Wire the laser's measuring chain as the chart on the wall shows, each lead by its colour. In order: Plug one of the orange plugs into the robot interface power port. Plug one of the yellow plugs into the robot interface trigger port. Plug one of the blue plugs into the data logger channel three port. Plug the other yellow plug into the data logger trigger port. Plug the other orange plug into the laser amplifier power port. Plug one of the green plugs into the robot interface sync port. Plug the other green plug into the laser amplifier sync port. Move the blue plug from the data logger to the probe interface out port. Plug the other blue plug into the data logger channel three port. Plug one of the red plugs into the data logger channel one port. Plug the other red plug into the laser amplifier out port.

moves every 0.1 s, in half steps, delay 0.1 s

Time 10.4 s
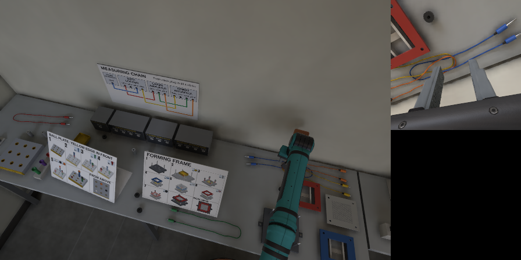C555 R621769383507599510413501550037

R667530490490572493500
R667528490492572497500
R665528490494572498496
R663528492496572499500
R662530494497574500500
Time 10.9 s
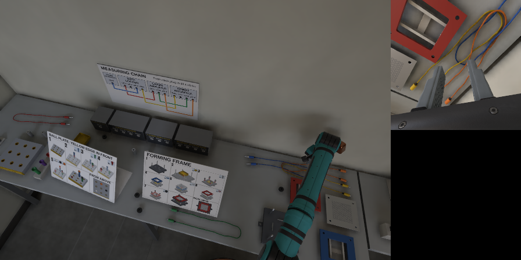C555 R657776382511599499452507587033

R662532494499574504500
R662534494501574506500
R661536495504574505500
R659538498506574505497
R650548500508570506500
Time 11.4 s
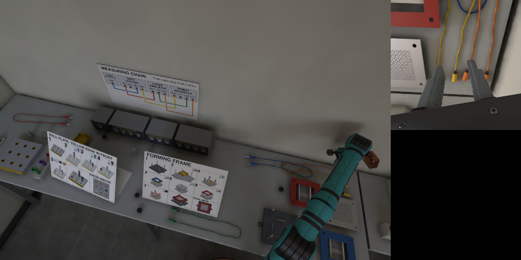C555 R693783382505600495505505600033

R638564500511564505500
R603572500509548504500
R560568499506530502500
R523548499
R504524498
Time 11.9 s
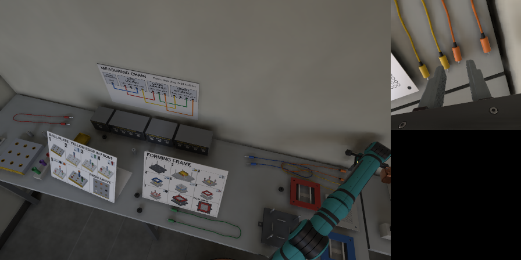C555 R716797382500600500542501591030

hold
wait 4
R497494498
hold
hold
hold
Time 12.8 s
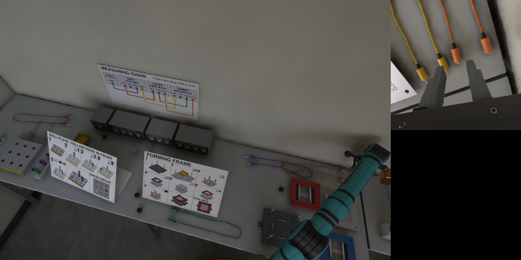C555 R717799382500600500543500590030

hold
R502526497500500500495
R506554495500500500493
R509576494
R506578495
R502566497
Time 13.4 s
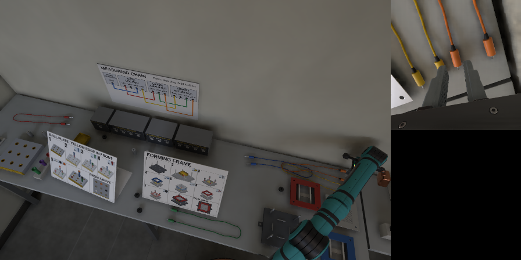C555 R718807382500600499543501590023

R500552497
R498532499
R498514499501502498477
hold
R498496496
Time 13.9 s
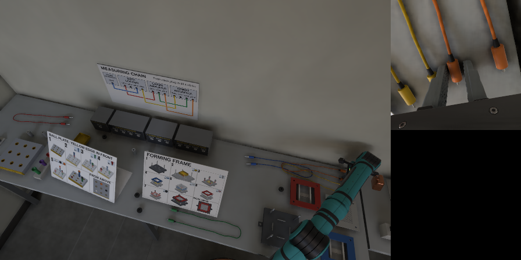C555 R718818382500600500543500590022

hold
hold
hold
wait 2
R497464498
R491432499500496500500
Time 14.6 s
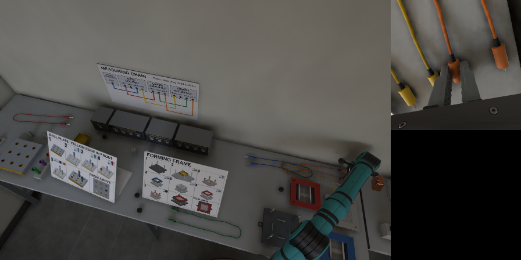C555 R718818381501600500544500590013

R464394502500486500500
R435380505500472500500
R398380508500456500500
R375392509500446500500
R359404512500442500500
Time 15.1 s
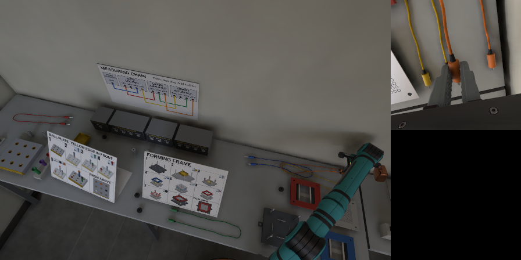C555 R706796383501600500526500596013

R353412513502442501500
R349422512500446503500
R344432511500452503500
R341444512499458502500
R337452511500462500500
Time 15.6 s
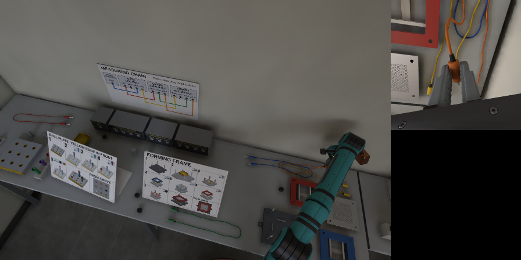C555 R674780385500600500486500599013

R335462510500468500500
R334470509502474501500
R331476509500478503500
R331480509500480503500
R331484509502482501500
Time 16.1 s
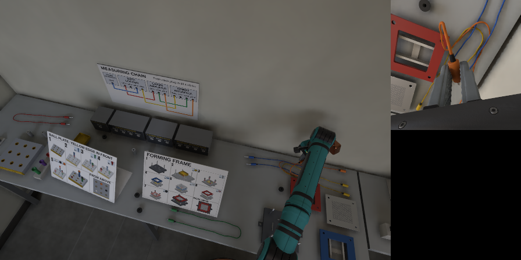C555 R639773388501600500464500593013

R331486509502484501500
R331486509502484501500
R330486511499484502500
R330486511499484502500
R330488511502484501500
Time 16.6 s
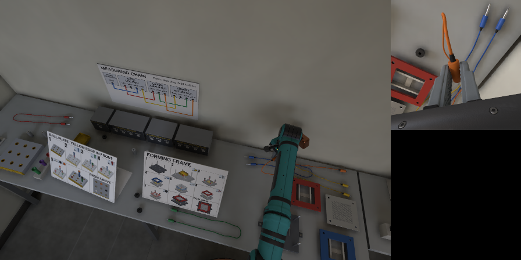C555 R602770390501600500452500588013

R330488511502484501500
R330488511502484501500
R330488511500482503500
R329490512500482503500
R331496516500478503500
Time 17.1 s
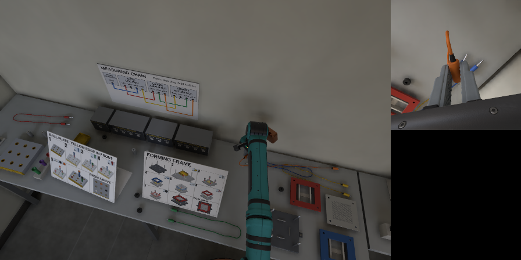C555 R566768392501600501441500581013

R332504522499476502500
R336520530499468502500
R343538540499460502500
R364564555500448503500
R387588569500440503500
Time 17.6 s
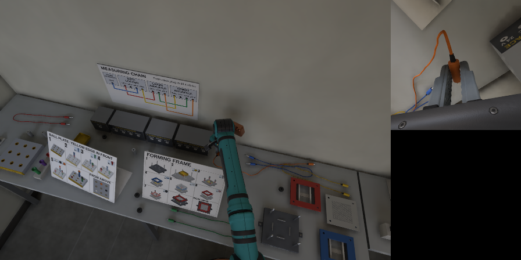C555 R531772398501600500423501564013

R413612573500440503500
R437624568500444503500
R459620550502458501500
R477606532502472501500
R488586516
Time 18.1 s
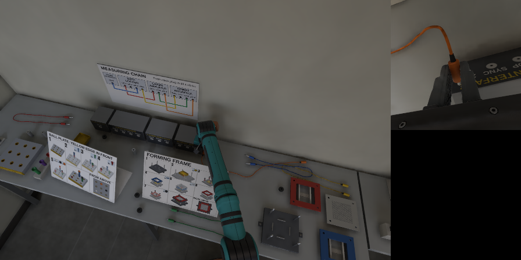C555 R514796412500600500404500529013

R495568506
R500542500
hold
R503502500
hold
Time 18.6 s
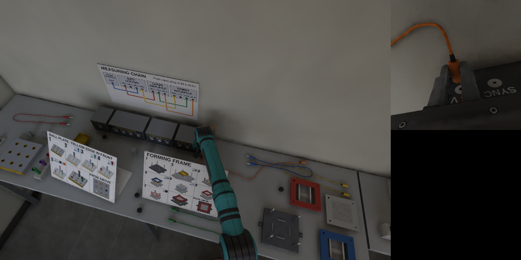C555 R513807413500600500403500525013

hold
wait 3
R504498498
hold
hold
hold
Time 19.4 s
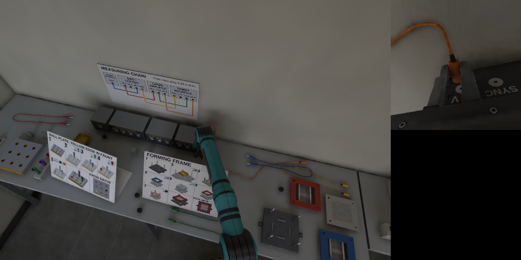C555 R514807413500600500403500526013

hold
R500498500
R499498502
R498498506
R501498508
R502498511
R503498512
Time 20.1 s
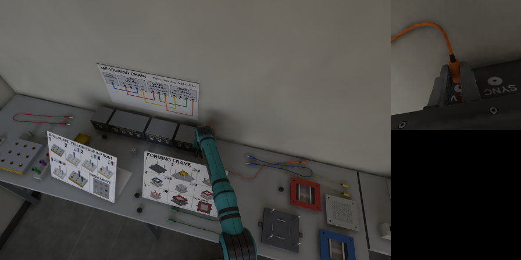C555 R514807414500600500403500526013

R503496512
R505496514
R507496515
R506496516
R507498515
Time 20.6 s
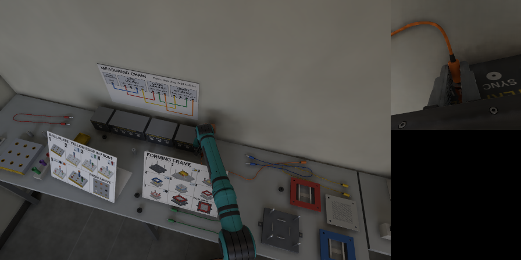C555 R514807416500600499403500526013

hold
hold
R502498501
R501498498503500500520
R501498496
hold
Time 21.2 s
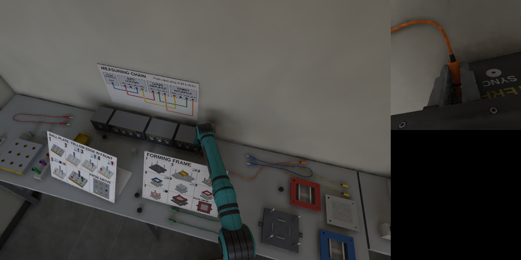C555 R514807418500600499403500525013

hold
hold
hold
R501496498
hold
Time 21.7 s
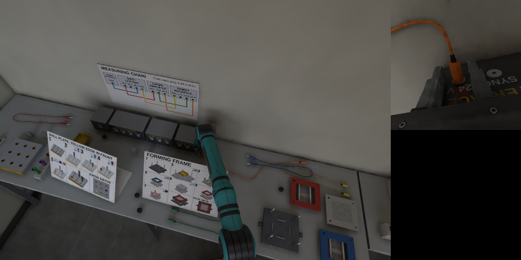C555 R514808417500600500403500525033

R501492498
R500468493
R505438486502500501500
R529406474504504501500
R561394463504510501500
R598404452503518500500
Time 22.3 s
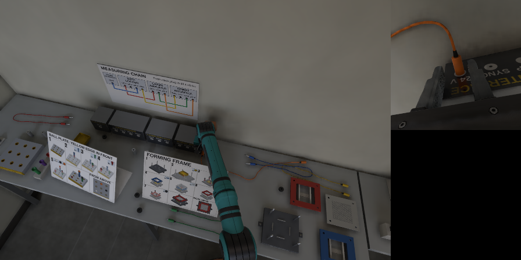C555 R515799416500600501403499526033

R625426449502522501497
R642454450500526500500
R653470452500528500500
R657484453498528499500
R660492455498528499500
